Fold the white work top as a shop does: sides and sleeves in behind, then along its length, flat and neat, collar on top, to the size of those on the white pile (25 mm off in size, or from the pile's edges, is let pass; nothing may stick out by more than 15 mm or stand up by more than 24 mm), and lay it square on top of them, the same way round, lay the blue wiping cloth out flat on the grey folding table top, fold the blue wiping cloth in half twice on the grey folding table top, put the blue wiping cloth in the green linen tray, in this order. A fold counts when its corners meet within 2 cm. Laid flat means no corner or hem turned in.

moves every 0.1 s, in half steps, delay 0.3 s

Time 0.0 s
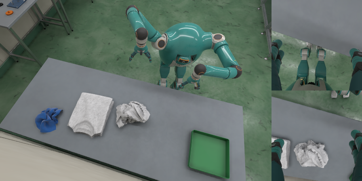C562 R508720427500600500600500501126t500425646i512574647m488574647e493677498 L602761392500600500400500499126t500575645i512426647m488426647e673724402

hold
B501498498
B505493492
B511487485
B516480477
B520474471
B522470465
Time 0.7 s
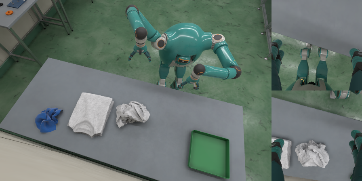C562 R505720427500600500600500500126t500425646i512574647m488574647e492677499 L599761391500600500400500500126t500575645i512426647m488426647e671724401

B524467462
B526465460
B527464460
B526465460
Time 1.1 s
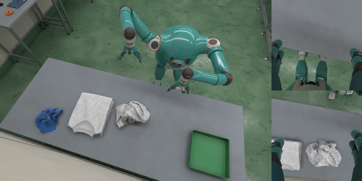C562 R487720428500600500600500491126t500425646i512574647m488574647e482677500 L577761383500600500400500509126t500575645i512426647m488426647e652725388

B524468463
B521472468
B517477473
B513482480
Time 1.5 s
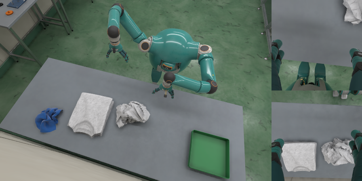C562 R463721431500600500598500479126t500425646i512574647m488574647e467677504 L547762376500600500402500521126t500575645i512426647m488426647e623724372

B508489487
hold
hold
hold
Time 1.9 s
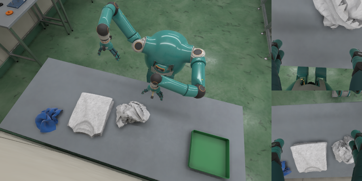C562 R449721436500600500596500472126t500425646i512574647m488574647e457677508 L529762374500600500404500528126t500575645i512426647m488426647e601724364

hold
hold
hold
hold
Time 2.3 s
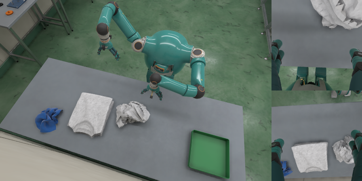C562 R449720436500600500596500471126t500425646i512574647m488574647e457677509 L529761375500600500404500529126t500575645i512426647m488426647e599724363

hold
L514492495497502502500e522484497
L532484490492504506500e549466494
L553476486486506512500e579450495
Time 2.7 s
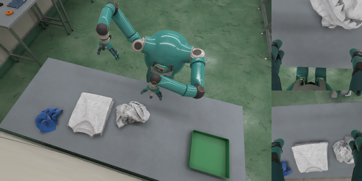C562 R449720436500600500596500471126t500425646i512574647m488574647e457677509 L529761375500600500404500529126t500575645i512426647m488426647e599725363

L568470483483510514500
L573464480483510514500e599468503
L573470480482510512500
L573466480482510512500
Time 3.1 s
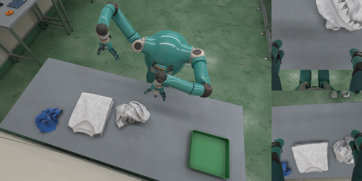C562 R449720436500600500596500471126t500425646i512574647m488574647e457678509 L537758372494600492405497532126t500575645i512426647m488426647e609718362

L573468480483510514500
L575466479483510514500
L576466477482510512500
L575468479482508512500
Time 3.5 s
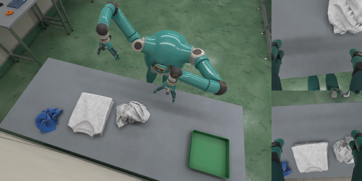C562 R449721436500600500596500471126t500425646i512574647m488574647e456677509 L552750368483596480409492541126t500575645i512426647m488426647e630714364

L572468478483510514500
L572466478483510514500
L572466478480510513500
L572468478481510515500
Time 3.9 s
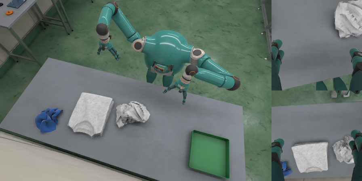C562 R449720436500600500596500471126t500425646i512574647m488574647e456677509 L568743363471590468413489548126t500575645i512426647m488426647e653713371

L574468477483510514500
L575468479483510514500
L570470479483508514500
L558474482485506510500
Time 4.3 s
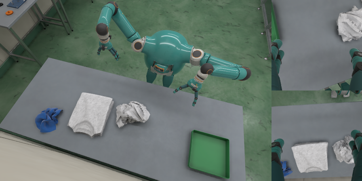C562 R449720436500600500596500471126t500425646i512574647m488574647e456677509 L584736358459582459418487556126t500575645i512426647m488426647e675711389

L542482486488506508500
L522492493
L508496497
hold
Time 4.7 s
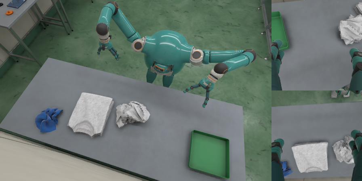C562 R449720436500600500596500471126t500425646i512574647m488574647e456677509 L597730354450573453423488563126t500575645i512426647m488426647e688702418

hold
hold
R497502499
R493504497498498497500
R487508492495496496500e481518501
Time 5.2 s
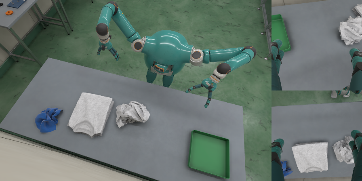C562 R449720436500600500596500471126t500425646i512574647m488574647e457677509 L599729353449571452424488564126t500575645i512426647m488426647e689700424

R482514488493494493500
R476520482492490491500e462536497
R472526476489488491500e451544492
R470532467488486489500e448550487
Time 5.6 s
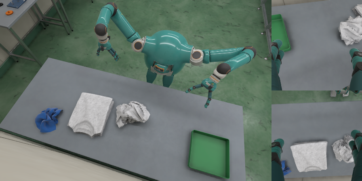C562 R447722435502600498596497473126t500425646i512574647m488574647e455679509 L599729353449571452424487564126t500575645i512426647m488426647e689700423

R472538459487482487500e446554476
R477546448487478487500e443560466
R484550436486474490500e444562453
R493552425487472492500e448560441
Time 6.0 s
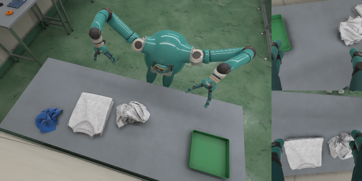C562 R441728429511599490598487483126t500425646i512574647m488574647e445688507 L599729353449571452424488564126t500575645i512426647m488426647e689700424

R503552416488470493500
R515552408491466497500
R528550402491462501500e467548404
R540546395491460504500e479536398
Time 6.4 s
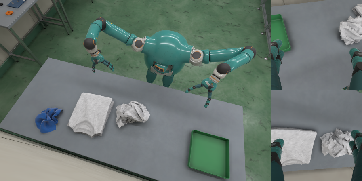C562 R439738414522596484598479504126t500425646i512574647m488574647e433701497 L599729353449571452424488564126t500575645i512426647m488426647e689701423

R552538395491460508500e493520394
R560534399493460512500e503514394
R566522405491460516500e514502396 L500498500498500501500
R571518411491460518500e524494399 L500502500
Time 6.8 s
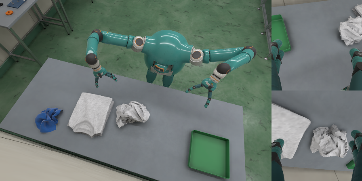C562 R446749393526596485592480533126t500425646i512574647m488574647e426711477 L599729353449571452424488563126t500575645i512426647m488426647e689700424

R571514419492462520500e531488407
R567506428493464522500e537480415
R561502437493466522500e539476425
R555496446493470522500
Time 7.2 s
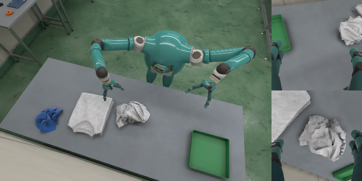C562 R460754373518597487579493560126t500425646i512574647m488574647e429712453 L599729353449571452424488563126t500575645i512426647m488426647e689701424

R547498456495476521500e537476451
R540498466495480518500
R531494474495484513500e525480473
R522494483497490509500
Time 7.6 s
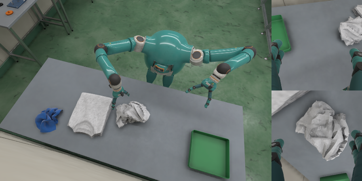C562 R473754360506599486563508578126t500425646i512574647m488574647e438708437 L599729353448571452424488564126t500575645i512426647m488426647e689700424

R510498491499494506500
hold
hold
R500498500
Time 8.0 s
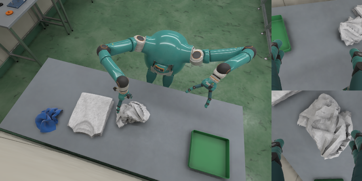C562 R479753355498599483553515583126t500425646i512574647m488574647e444703430 L599729353448571452424488564126t500575645i512426647m488426647e689700424

hold
hold
hold
R501512497t500503500i500499500m500499500
R503526493t500507503i500494502m500494502
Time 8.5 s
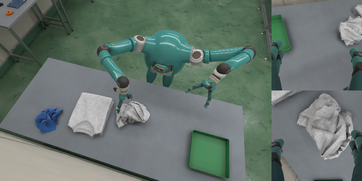C562 R479753354498599483553515584126t500425646i512574647m488574647e444703429 L599729353448571452424488564126t500575645i512426647m488426647e689700424

R502542489t500503500i500497500m500497500
R503550486498500501500t500509499i500490499m500490499
R504554485t500508498i500491499m500491499
R503554486t500509499i500490499m500490499
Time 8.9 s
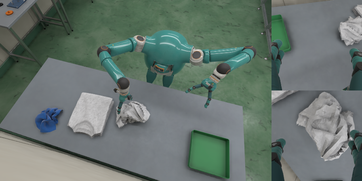C562 R479757353498599483553515584124t500429647i512571648m488571648e444705429 L599729353448571452424488564126t500575645i512426647m488426647e689700424

R501550487t500507500i500489500m500489500
R502550489499500498500t500506500i500489500m500489500
R503548491t500506500i500488500m500488500e502514492
R500544493t500506500i500496500m500496500
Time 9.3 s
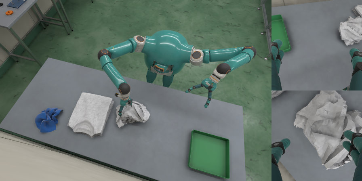C562 R480769350497598483553516584102t500439646i512559647m488559647e445709426 L599729353448571452424488564126t500575645i512426647m488426647e689700424

R501532494t500507500i500495500m500495500
R501520494t500508500
R499514498t500503500i500494500m500494500
Rt500512500i500487499m500486499
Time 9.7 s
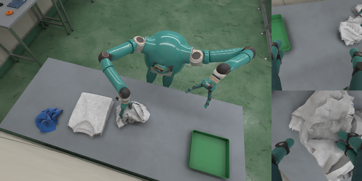C562 R480778348498598482553516583084t500447646i512548647m488548647e445713424 L599729353448571452424488564126t500575645i512426647m488426647e689701424

Rt500502500i500499500m500499500
Rt500505500i500496500m500496500
Rt500497499i500506500m500506500
hold
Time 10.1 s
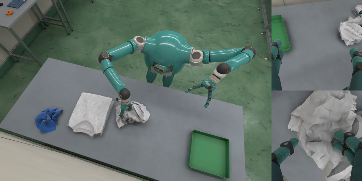C562 R480781348498598482553516583065t500457646i512539646m488539646e445715423 L599729353448571452424488564126t500575645i512426647m488426647e689701424

Rt500501500i500501500m500501500
hold
Rm500498500
hold
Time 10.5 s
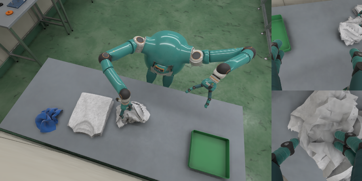C562 R480781348498598482553516583071t500455645i512543646m488543646e445715423 L599729353448571452424488564126t500575645i512426647m488426647e689701424

Rt500505500i500495500m500495500
hold
Rt500511500i500488500m500488500
Rt500512500i500488500m500488500
Rt500512500i500488500m500488500
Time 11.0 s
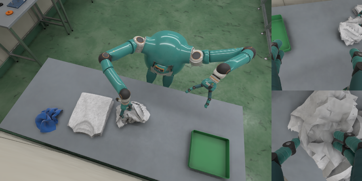C562 R480781348498598482553516583062t500460646i512539647m488539647e445715423 L599729353448571452424488564126t500575645i512426647m488426647e689701424

Rt500512500i500488500m500488500
Rt500513500i500488500m500488500
Rt500512500i500488500m500488500
Rt500506500i500494500m500494500
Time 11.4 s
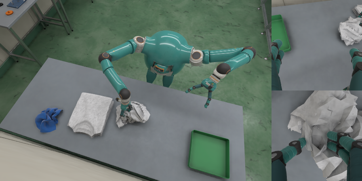C562 R480780348498598482553516583036t500473646i512526647m488527647e445715423 L599729353448571452424488564126t500575645i512426647m488426647e689701424

Rt500507499i500494499m500494499
Rt500507499i500494499m500494499
hold
Rt500506500i500495500m500495500
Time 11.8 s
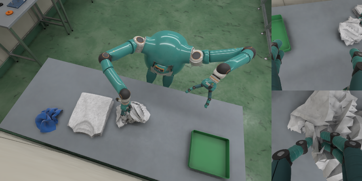C562 R480780348498598482553516583014t500484646i512515647m488516647e445715423 L599729353448571452424488564126t500575645i512426647m488426647e689701424

Rt500505500i500496500m500495500
Rt500506499i500495500m500494499
Rt500503499i500494500m500493499
R502496499m500492499
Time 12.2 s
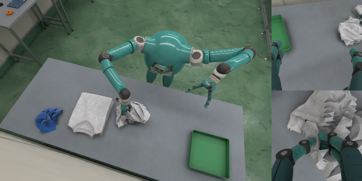C562 R480781348498598482553516583004t500490646i512510647m488512647e445715423 L599729353448571452424488564126t500575645i512426647m488426647e689701424

R503486501i500492499m500492499
R504470499m500491498
R504458499t500508497i500494497m500493497
R507448500t500519491i500486493m500485493
R506444501t500528484i500479488m500478488
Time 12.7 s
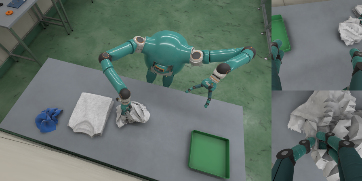C562 R480779348498598482553516583002t500489647i512507648m488510649e445714423 L599729353448571452424488564126t500575645i512426647m488426647e689701424

R507440500499502498500t500532481i500476486m500475486
R508434502497502495500
R511424502492504491500
R514418503488508486500
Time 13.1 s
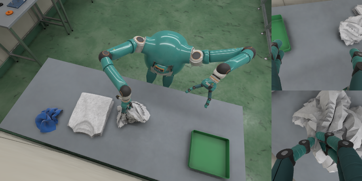C562 R482769348498598482553516583001t500489647i512506648m488508648e446710424 L599729353448571452424488564126t500575645i512426647m488426647e689701424

R514414503487510485500e494468523
R515410504486510483500
R514408503485510481500
R514412503485510481500
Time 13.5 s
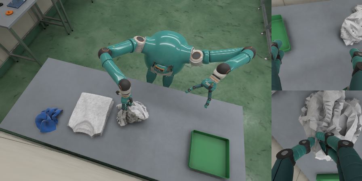C562 R484753348504597477557517581000t500489647i512506648m488508648e446705427 L599729353448571452424488564126t500575645i512426647m488426647e689701424

R514404500483510482500
R516406502486510483500
R517408503486510483500
R514406503483510482500
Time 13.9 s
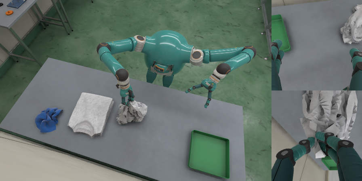C562 R488734349514593466565517574000t500489647i512505648m488508648e444699432 L599729353448571452424488564126t500575645i512426647m488426647e689700424

R512416504484508484500e504476517
R511434502489506488500
R508458502494504492500
R506478501497502495500
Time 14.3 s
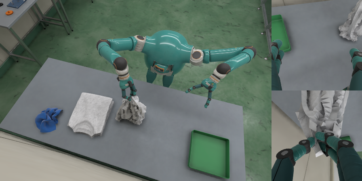C562 R491714349523586455572517567000t500489647i512505647m488508648e445694435 L599729353448571452424488564126t500575645i512426647m488426647e689700424

hold
hold
hold
hold
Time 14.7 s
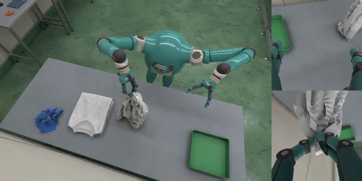C562 R493704349527582450575515564000t500489647i512505647m488508648e446692436 L599729353448571452424488564126t500575645i512426647m488426647e689701424

hold
hold
R500498500
hold
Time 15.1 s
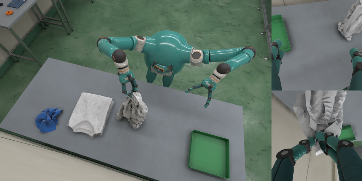C562 R493704349527582449575515564000t500489647i512505647m488508648e446692436 L599729353448571452424488564126t500575645i512426647m488426647e689701424

hold
hold
hold
hold
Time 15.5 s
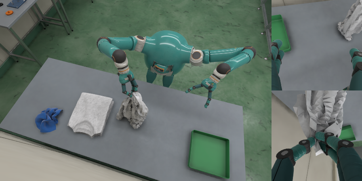C562 R493704349527582449575515564000t500489647i512505647m488508648e446692436 L599729353448571452424488564126t500575645i512426647m488426647e689701424

hold
hold
hold
hold
